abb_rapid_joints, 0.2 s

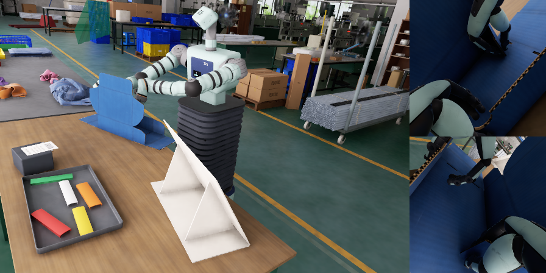R joints 61 22 -16 46 94 -92 -41, 628 -151 819, 3 0 -100, 23 97 1, 0, tips 13 32 103, 18 41 104, 5 42 104. L joints 84 14 -77 74 82 -100 122, 520 -66 841, -20 -4 -98, -96 -21 20, 32, tips 13 -13 104, 18 -57 105, 3 -57 105. Torso joints 230. Base. Camera 1388 1231 1462, -68 -61 -40, -70 71 10
T_ROB_R: MoveAbsJ [60.8,22.3,-16.1,45.7,93.7,-91.8,-40.7], vmax, fine, tool0;
T_ROB_R: g_MoveTo 0.0;
T_ROB_R: Set_thumb [13.3,32.3,103.5];
T_ROB_R: Set_index [17.6,41.1,103.9];
T_ROB_R: Set_middle [4.5,41.6,104.2];
T_ROB_L: MoveAbsJ [83.6,14.0,-76.6,73.6,81.6,-99.8,122.4], vmax, fine, tool0;
T_ROB_L: g_MoveTo 31.7;
T_ROB_L: Set_thumb [12.5,-12.7,104.2];
T_ROB_L: Set_index [17.5,-57.2,105.1];
T_ROB_L: Set_middle [3.1,-56.7,104.9];
Set_torso [229.7];
Set_base [0.0,0.0,0.0];

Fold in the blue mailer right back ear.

T_ROB_R: MoveAbsJ [60.9,21.9,-16.1,44.3,93.4,-91.1,-41.8], vmax, fine, tool0;
T_ROB_R: Set_thumb [18.2,67.3,81.5];
T_ROB_R: Set_index [15.3,20.0,90.8];
T_ROB_R: Set_middle [3.9,30.6,98.1];
T_ROB_L: MoveAbsJ [84.2,15.2,-77.4,75.8,77.2,-98.6,121.4], vmax, fine, tool0;
T_ROB_L: g_MoveTo 45.9;
T_ROB_L: Set_thumb [12.8,-6.9,103.5];
T_ROB_L: Set_index [17.4,-64.9,105.1];
T_ROB_L: Set_middle [3.2,-65.3,105.2];
Set_base [-0.1,0.1,0.0];
